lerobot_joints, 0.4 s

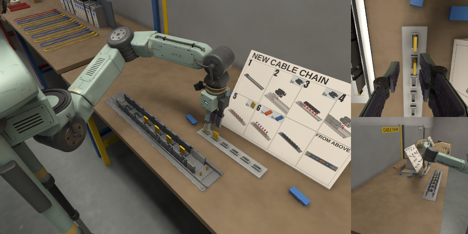R joints -26 109 83 103 -110 -93 11, 647 -228 81, 0 1 -100, 100 0 0, 30. Torso joints 611. Base. Camera 182 -585 643, 47 57 -67, 75 -67 -4
{"j1.pos": -25.8, "j2.pos": 108.6, "j3.pos": 82.6, "j4.pos": 103.2, "j5.pos": -110.0, "j6.pos": -93.0, "j7.pos": 11.2, "grip.pos": 25, "t1.pos": 611.4, "forward.pos": 0.0, "left.pos": 0.0, "turn_left.pos": 0.0}

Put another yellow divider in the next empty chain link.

{"j1.pos": -23.2, "j2.pos": 108.0, "j3.pos": 83.5, "j4.pos": 100.5, "j5.pos": -108.7, "j6.pos": -92.9, "j7.pos": 11.4, "grip.pos": 25, "t1.pos": 611.4, "forward.pos": 0.2, "left.pos": -0.2, "turn_left.pos": 0.0}
